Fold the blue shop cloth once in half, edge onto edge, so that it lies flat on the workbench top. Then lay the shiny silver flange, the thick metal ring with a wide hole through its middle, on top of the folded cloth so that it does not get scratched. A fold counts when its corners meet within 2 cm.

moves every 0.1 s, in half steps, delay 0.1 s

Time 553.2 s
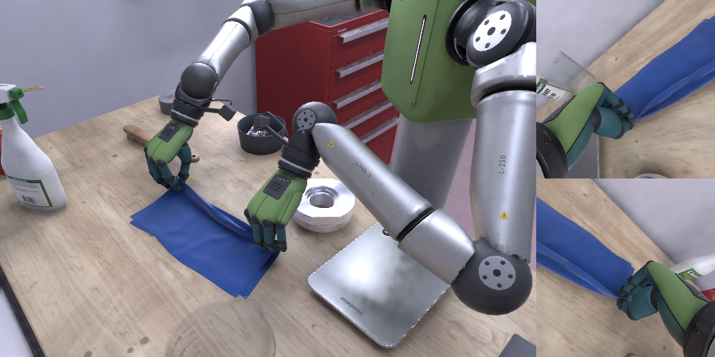C537 R451630419498600498434497425000t516532623i521545624m504544624r488547622l472549609e490572520 L499628379499600498565502576000t515466624i522453625m504453624r488453622l472451609e572604338

R503508505
hold
R500500500
L500500500
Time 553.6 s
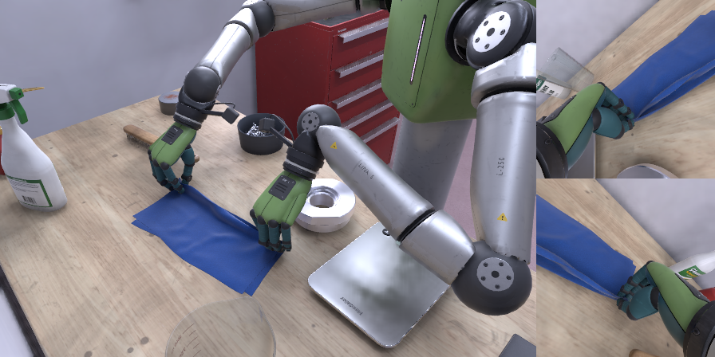C537 R452631420498600498434497425000t516532623i521545624m504544624r488547622l472549609e491573521 L501630381499600498565502576000t515466624i522453625m504453624r488453622l472451609e573605338

Ri499494498 Lm501502499l500499500
R501500502t500502499i500504501m500508501r499509501l497508502 L501500502t501494498i499498500m500493501r499491501l497492502
R504498503t500489501i500523503m499525503r499524502l497520503e497492504 L502500504t500510500i500480502m500477502r499477502l497480502
R504498504t500480501i501531502m500537503r499531500l500532500 L503498505t500522500i500469501m500467501r499466501l500468500
R504498504t500479502i500528501m500526501r500523499l502526499 L504498504t500524501i500469500r500477499l502473499
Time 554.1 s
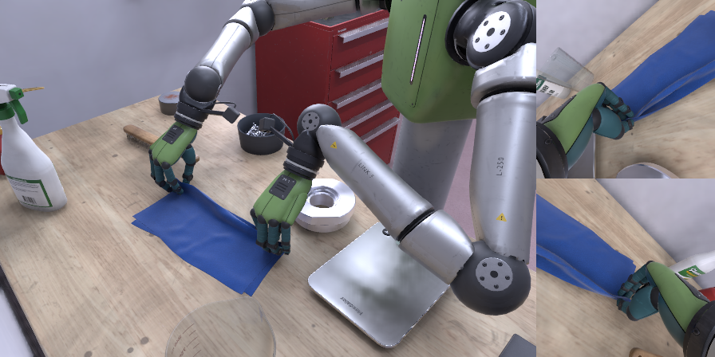C537 R452631420498600498434497425014t516529623i521557626m504558626r486561624l469562612e491572521 L501630381499600498565502576011t515468624i521444627m504440626r486439624l469439611e573605339

R505498506i500519499m501514499r501510498 L505498506t500516500i499481498r501490498
R504498504m500506498r501507499l502507498 L505500506i499491499m500494500r501494498l502493499
R502498504
Rl501502499
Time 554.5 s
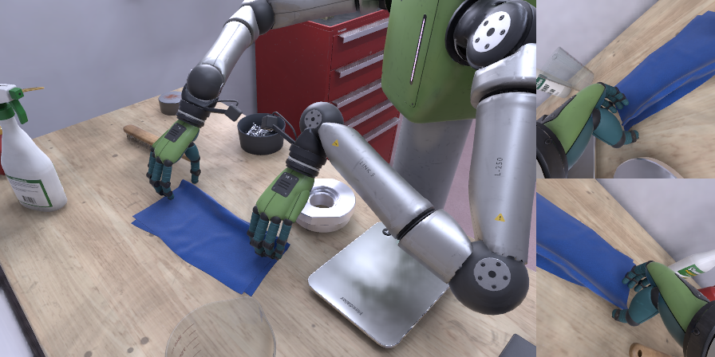C537 R453631421497600498434497425055t515511625i521581626m504580625r487580622l472583610e491572523 L502630382499600498565502576055t515488624i521418625m504418626r487420622l472416610e572606339

R500500500r500502500
hold
R499500498
R491492491 L496496497
R482484482503500501500 L494494492
R468488476507500501500 L489496487
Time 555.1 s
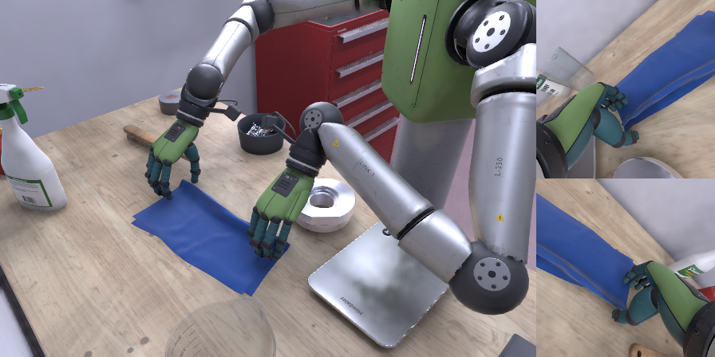C537 R452630421498600498434497425056t515511625i521582626m504582625r487583622l473585609e490571522 L502630382499600498565502576056t515489624i521417625m504418626r487417621l473415610e572606339

R456494470512500501500 L488498486
R451500469514500502500 L487500487
R453504468516500501500 L488502486
R463510476512500501500 L492506488
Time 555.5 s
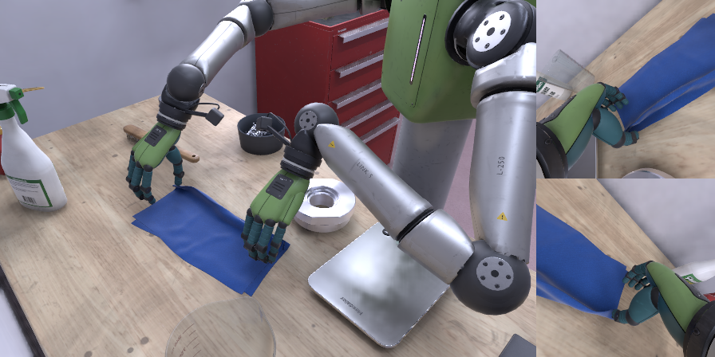C537 R444629415497600506434502425056t515511625i521582626m504582625r487583622l473585609e490569510 L499629380499600498565502576056t515489624i521417625m504418626r487417621l473415610e572604338

R477514485508500503500 L495510494
R488516495 L496512497
R495514498 L497512499
R497508499 L500508500
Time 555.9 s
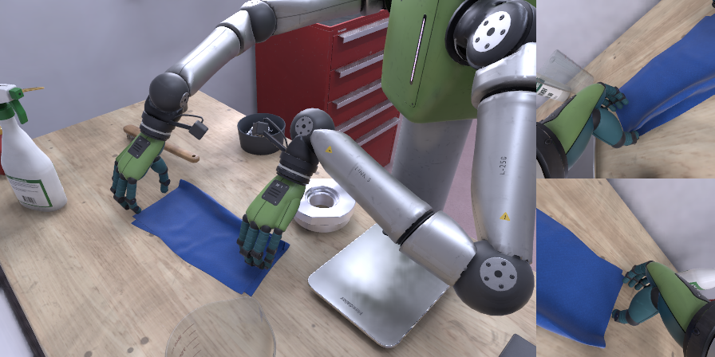C537 R438631412497599512434507425056t515511625i521582626m504582625r487583622l473585609e491569499 L498631378499600498565502576056t515489624i521417625m504418626r487417621l473415610e573604338

hold
L500500500
Ri499501500
Ri499502500 Lt500502500i500498500m500498500r500498500l500498500
L502500504t500508500i500492500m500492500r500492500l500494499
